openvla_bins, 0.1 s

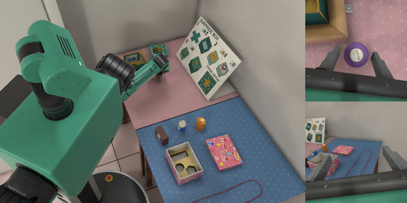R 117 455 890, 71 -52 48, 71 52 -48, 110. L 30 -176 1608, -5 15 99, 99 -8 7, 68. Base. Camera 2010, 0 -60 -80

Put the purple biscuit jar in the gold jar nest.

128 128 128 128 128 128 255 128 128 129 128 128 128 158 128 128 128
